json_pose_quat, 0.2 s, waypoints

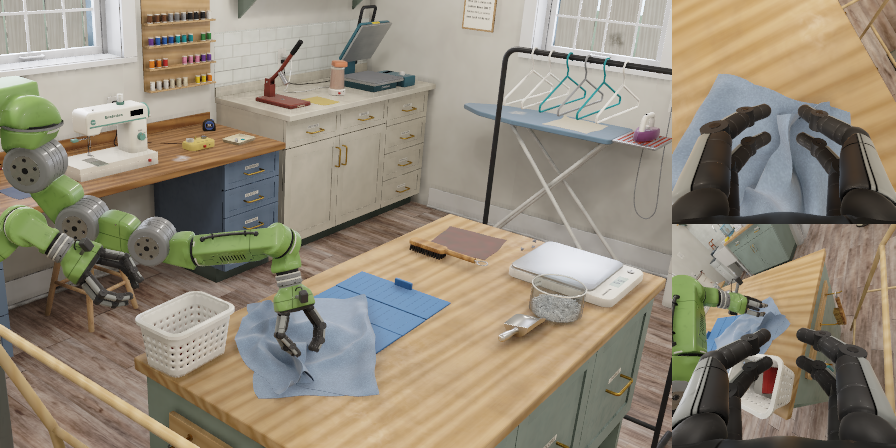R 445 181 1177, 66 53 -53, 28 -83 -48, 28, tips 19 -22 146, 18 22 147, -18 22 147, -18 -22 147. L 672 490 997, 43 -12 -89, -45 -89 -10, 29, tips 19 23 146, 18 -22 146, -18 -23 146, -18 23 146. Camera 1706 -711 1924, -58 73 -36, 77 64 5
{"right": {"position": [0.445, 0.181, 1.177], "rotation": [0.291, -0.875, -0.033, -0.385], "gripper": 0.028, "thumb": [0.019, -0.022, 0.146], "index": [0.018, 0.022, 0.147], "middle": [-0.018, 0.022, 0.147], "ring": [-0.018, -0.022, 0.147]}, "left": {"position": [0.672, 0.490, 0.997], "rotation": [0.005, 0.943, -0.238, 0.231], "gripper": 0.029, "thumb": [0.019, 0.023, 0.146], "index": [0.018, -0.022, 0.146], "middle": [-0.018, -0.023, 0.146], "ring": [-0.018, 0.023, 0.146]}}

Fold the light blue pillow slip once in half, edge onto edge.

{"right": {"position": [0.445, 0.180, 1.178]}, "left": {"position": [0.674, 0.491, 0.992], "rotation": [0.015, 0.944, -0.238, 0.227], "gripper": 0.041, "thumb": [0.019, 0.029, 0.146], "index": [0.018, -0.029, 0.146], "middle": [-0.018, -0.029, 0.146], "ring": [-0.018, 0.029, 0.146]}}
